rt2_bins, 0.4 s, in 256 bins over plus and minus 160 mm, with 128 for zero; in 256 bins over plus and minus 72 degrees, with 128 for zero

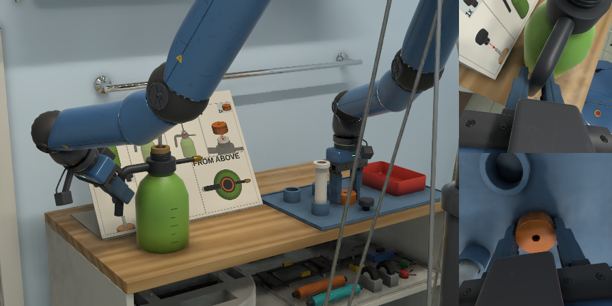R 525 -386 23, 0 0 -100, -10 -100 0, 51. L 602 192 129, 15 -69 -71, -98 -18 -3, 22. Base. Camera -645 895 594, 76 -60 -26, -62 -78 -1

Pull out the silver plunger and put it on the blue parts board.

0 128 128 128 128 128 128 76 128 128 128 128 128 128 254 128 128 128
